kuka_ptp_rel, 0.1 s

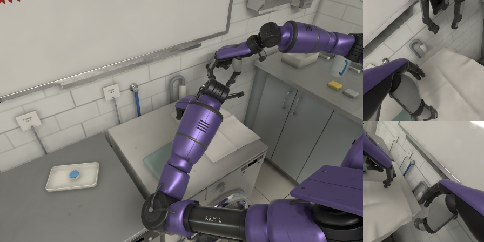R joints 90 32 -79 94 64 -59 31, 888 -71 156, 12 8 -99, 81 57 15, 62, tips 26 38 218, 41 126 219, 11 126 219, -17 70 116, -38 68 104. L joints 56 30 -46 116 34 -101 49, 755 189 53, -3 0 -100, -100 8 3, 137, tips 26 0 218, 41 -164 220, 11 -164 219, -17 -71 116, -37 -68 104. Torso joints 404. Camera 60 766 898, 61 -43 -67, -57 -82 1

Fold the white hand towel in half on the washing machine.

R: GRIP(61.9)
L: PTP_REL {A1 -0.40, A2 0.04, A3 0.02, A4 -0.23, A5 -0.22, A6 0.34, A7 0.21}
L: GRIP(141.1)
